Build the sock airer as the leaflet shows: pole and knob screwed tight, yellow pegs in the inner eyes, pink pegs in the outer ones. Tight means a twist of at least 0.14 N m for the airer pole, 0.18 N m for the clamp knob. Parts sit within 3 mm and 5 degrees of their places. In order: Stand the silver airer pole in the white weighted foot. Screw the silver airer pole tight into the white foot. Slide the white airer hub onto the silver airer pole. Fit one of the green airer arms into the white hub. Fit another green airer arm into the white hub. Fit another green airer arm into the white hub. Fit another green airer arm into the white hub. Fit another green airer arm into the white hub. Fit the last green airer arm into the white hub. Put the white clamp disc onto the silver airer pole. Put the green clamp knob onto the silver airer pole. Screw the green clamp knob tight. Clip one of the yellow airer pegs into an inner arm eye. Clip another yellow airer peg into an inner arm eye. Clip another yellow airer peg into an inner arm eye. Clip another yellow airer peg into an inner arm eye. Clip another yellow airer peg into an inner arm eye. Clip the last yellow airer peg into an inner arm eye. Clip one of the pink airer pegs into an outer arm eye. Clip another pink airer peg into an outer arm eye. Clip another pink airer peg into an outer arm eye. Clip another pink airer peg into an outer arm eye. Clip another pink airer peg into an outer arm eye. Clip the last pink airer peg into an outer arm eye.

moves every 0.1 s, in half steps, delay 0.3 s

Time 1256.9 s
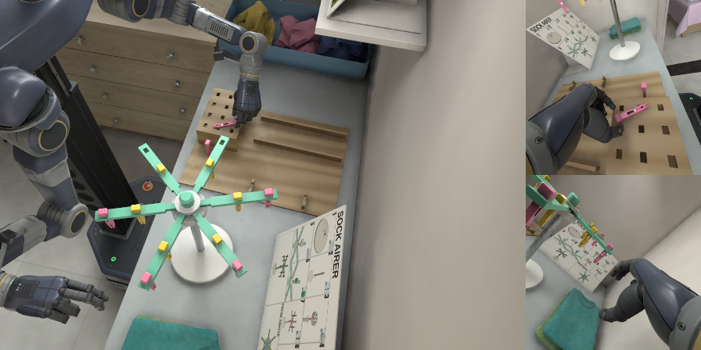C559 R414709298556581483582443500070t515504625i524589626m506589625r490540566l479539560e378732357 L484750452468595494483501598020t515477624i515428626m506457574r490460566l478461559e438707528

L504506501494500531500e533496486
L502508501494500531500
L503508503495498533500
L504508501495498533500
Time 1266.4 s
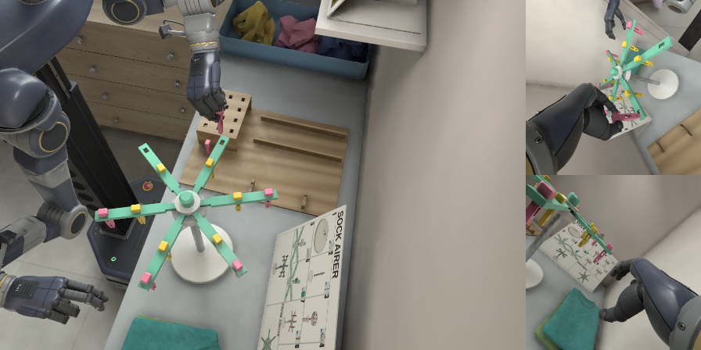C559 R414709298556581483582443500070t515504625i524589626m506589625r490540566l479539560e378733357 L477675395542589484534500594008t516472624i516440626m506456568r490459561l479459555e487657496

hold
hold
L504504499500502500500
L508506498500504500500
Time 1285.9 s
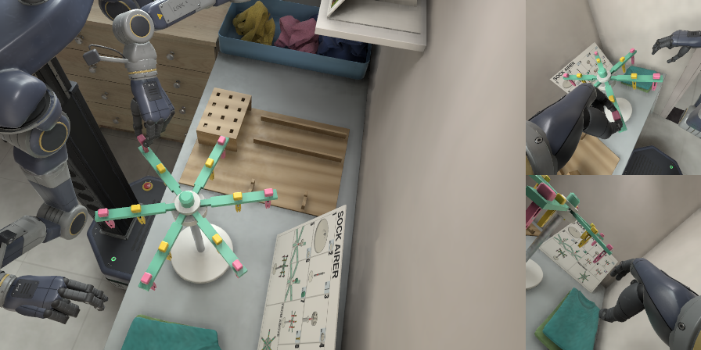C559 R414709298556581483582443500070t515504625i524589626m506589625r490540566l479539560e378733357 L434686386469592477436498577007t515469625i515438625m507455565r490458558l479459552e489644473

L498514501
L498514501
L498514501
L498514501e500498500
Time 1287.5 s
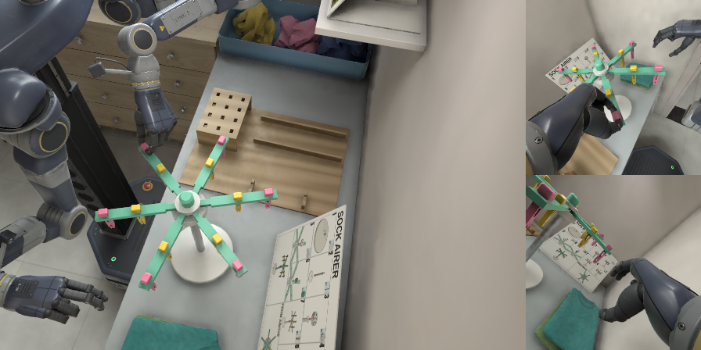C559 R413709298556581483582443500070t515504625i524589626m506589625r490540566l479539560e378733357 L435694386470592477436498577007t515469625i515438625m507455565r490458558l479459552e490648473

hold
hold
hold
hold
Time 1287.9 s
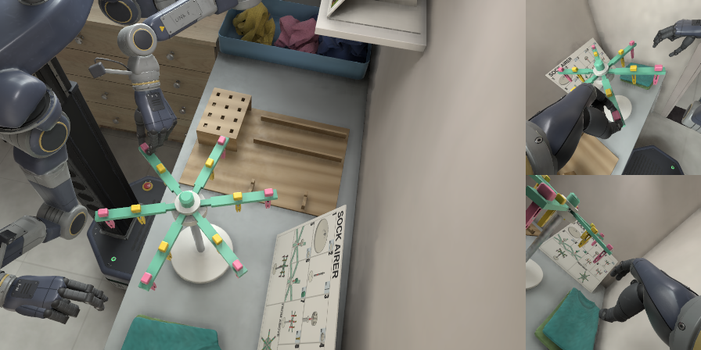C559 R414709298556581483582443500070t515504625i524589626m506589625r490540566l479539560e378733357 L435694386470593477436498577007t515469625i515439625m507455565r490458558l479459552e490648473

Lt502493498i501505499
Lt501497499i500502499
Lt500501500i500499500
Lt499502500i500499500
Lt500503500i500497500
Lt500504500i500496500
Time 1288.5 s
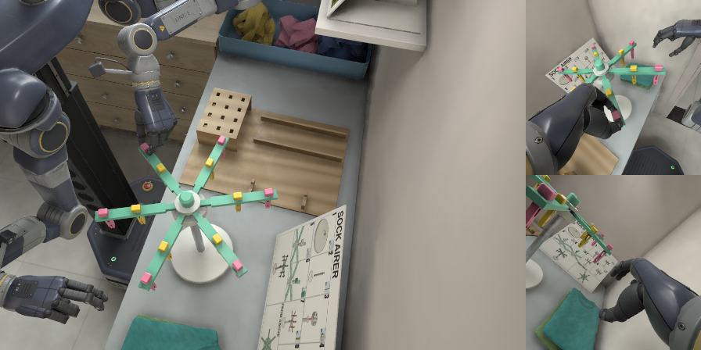C559 R414709298556581483582443500070t515504625i524589626m506589625r490540566l479539560e378733357 L435694386470592477436498577008t516469624i515438625m507455565r490458558l479459552e490648473

Lt500506500i500493500m500501503r500501503l500501502
Lm500501505r500501505l500501504
Lm500500506r500501506l500502505
Lm500500506r500501505l500501505
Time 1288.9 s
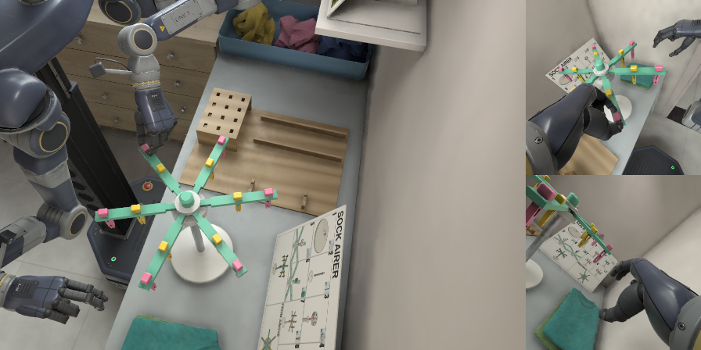C559 R414709298556581483582443500070t515504625i524589626m506589625r490540566l479539560e378733357 L435694386470592477436498577013t516473625i515435625m507455565r490458558l479459552e490648473

hold
Ll500500502
Lr500500501
Lm500500501
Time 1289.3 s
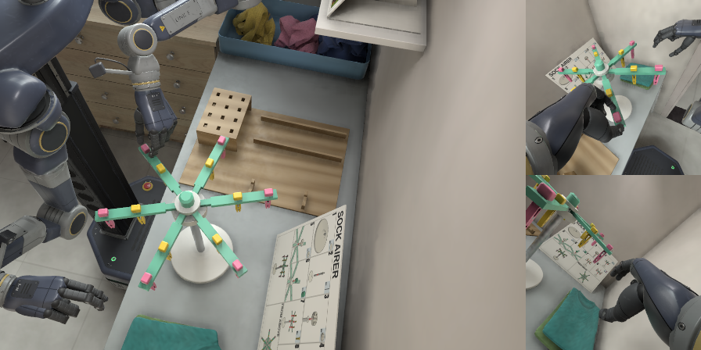C559 R414709298556581483582443500070t515504625i524589626m506589625r490540566l479539560e378733357 L435694386470592477436498577019t515477625i515430625m507456571r490459564l479461557e490648473

hold
Lt500501500i500498500
L498494501t500509500i500490500
L498480501
L500462508
L505448517
L516456539
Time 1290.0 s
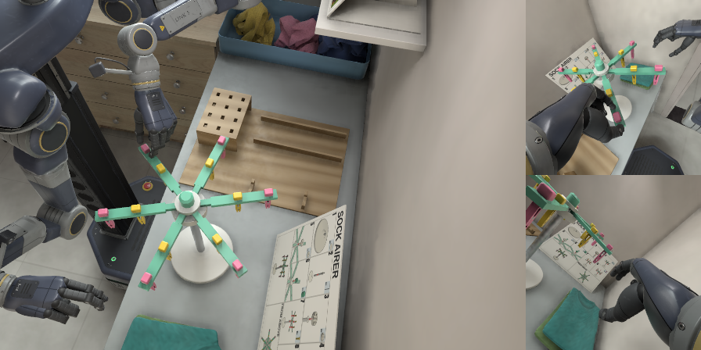C559 R414709298556581483582443500070t515504625i524589626m506589625r490540566l479539560e378733357 L435693386470592477436498577023t515479625i515426626m507456574r490460566l479461559e490648473

L529476564e494510593
L538492581
L541502584
L539508582e466558620
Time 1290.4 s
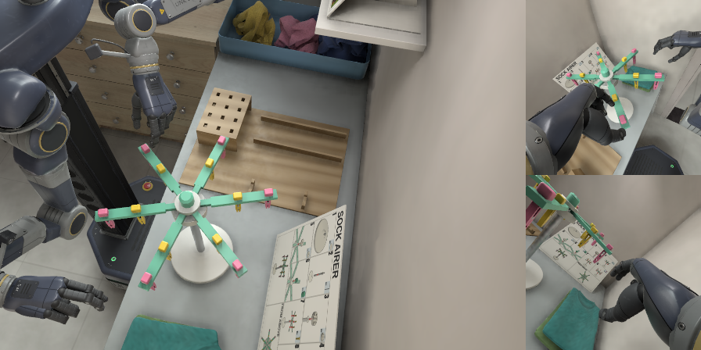C559 R413709298556581483582443500070t515504625i524589626m506589625r490540566l479539560e378733357 L436684390470593477436498577033t515486625i515420625m507456574r490460566l479461559e489645479

R498502501 L537512583
L537518583
L538524581
L537528579e410578591
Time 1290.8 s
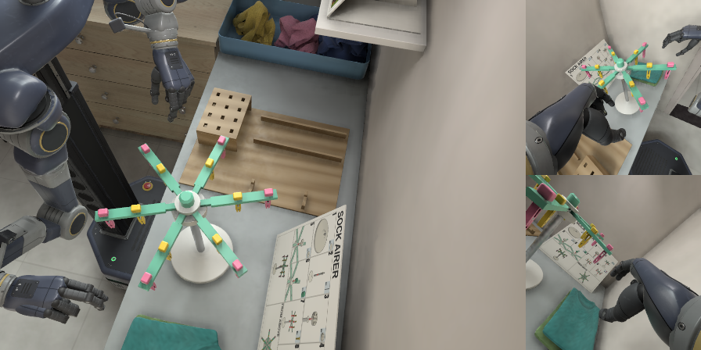C559 R414709298556581483582443500070t515504625i524589626m506589625r490540566l479539560e378733357 L445683407470592477436498577033t515486625i515420625m507456574r490460566l479461559e484654505

L535528577
L536528579
L538528581
L534526573
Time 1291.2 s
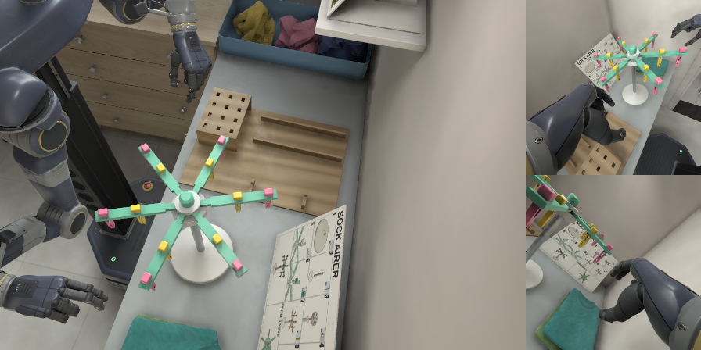C559 R414709298556581483582443500070t515504625i524589626m506589625r490540566l479539560e378733357 L454687425469592477436499577033t515486625i515420625m507456574r490460566l479461559e467672528

L529522562e428536519
L523518550
L517514537
L510510520
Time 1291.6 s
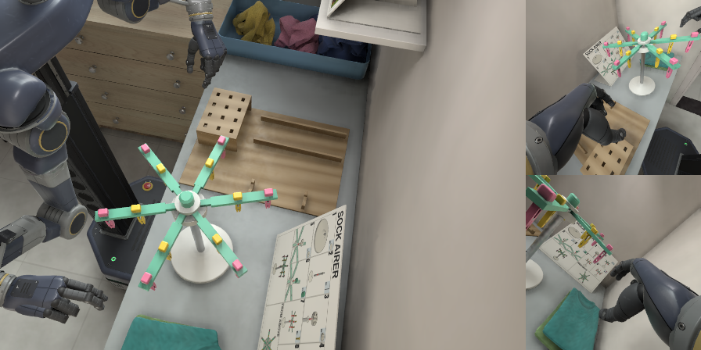C559 R413709298556581483582443500070t515504625i524589626m506589625r490540566l479539560e378733357 L462692442469592476436499577033t515486625i515420625m507456574r490460566l479461559e444688538

L504506507
hold
hold
hold
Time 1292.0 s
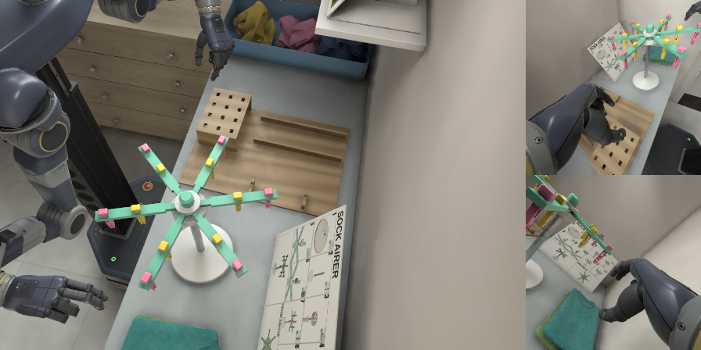C559 R413709298556581483582443500070t515504625i524589626m506589625r490540566l479539560e378733357 L465695450469592477436498577033t515486625i515420625m507456574r490460566l479461559e436693540

hold
hold
hold
hold
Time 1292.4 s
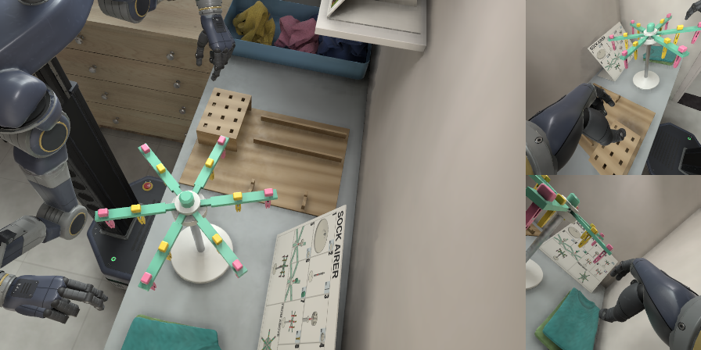C559 R413709298556581483582443500070t515504625i524589626m506589625r490540566l479539560e378733357 L466695451470592477436498577033t515486625i515420625m507456574r490460566l479461559e436692540

hold
hold
hold
hold
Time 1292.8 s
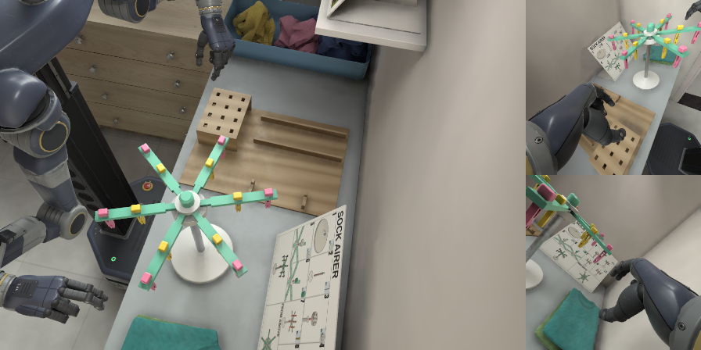C559 R413709298556581483582443500070t515504625i524589626m506589625r490540566l479539560e378733357 L466695451470592477436498577033t515486625i515420625m507456574r490460566l479461559e436692540

hold
hold
hold
hold
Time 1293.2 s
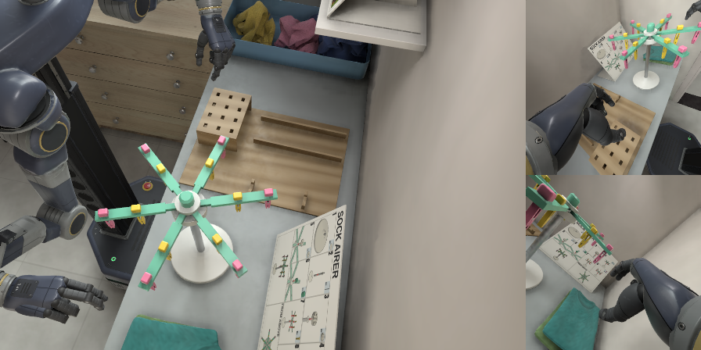C559 R413709298556581483582443500070t515504625i524589626m506589625r490540566l479539560e378733357 L466695451470592477436498577033t515486625i515420625m507456574r490460566l479461559e436692540

done
